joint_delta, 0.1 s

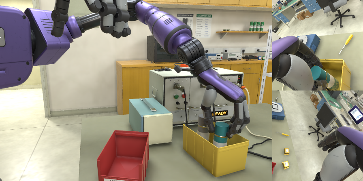R joints 118 11 -76 99 -102 103 -95, 661 56 531, 0 0 -100, 100 0 0, 168, tips 26 -18 216, 37 182 218, 7 183 219, -22 184 213, -49 181 180. L joints -52 135 32 91 83 -29 51, 905 520 156, 0 0 -100, -100 0 0, 41, tips 27 -47 217, 37 -114 219, 7 -115 219, -22 -109 213, -48 -113 191. Torso joints 405. Camera 1023 -310 503, -51 83 -24, 85 53 0

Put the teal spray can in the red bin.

R500501500501500500501500 L516497503503521485480485t502479495i499513497m500508498r500500500l500500500
